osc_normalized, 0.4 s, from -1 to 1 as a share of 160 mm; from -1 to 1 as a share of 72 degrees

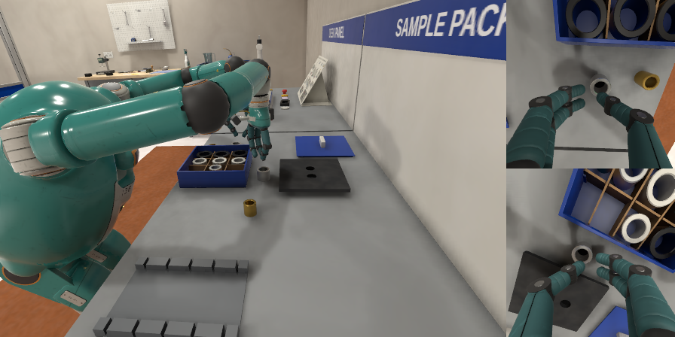R 548 -33 930, 0 0 -100, -25 97 0, 16, tips 0 -17 145, 12 15 146, -12 16 147. L 515 200 928, 0 0 -100, -96 26 0, 16, tips 0 17 146, 12 -16 146, -12 -15 146. Base. Camera 412 -782 1247, 13 89 -43, 98 -17 -5

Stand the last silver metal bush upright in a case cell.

[-0.004, -0.003, -0.129, -0.006, -0.003, -0.001, 0.89, 0.000, 0.022, -0.006, 0.000, -0.016, -0.006, 0.000, -0.021, -0.006, -0.010, 0.002, -0.123, 0.000, 0.000, 0.000, 0.89, 0.000, -0.028, -0.009, 0.000, 0.011, -0.003, 0.000, 0.014, -0.003, 0.000, 0.000, 0.000]
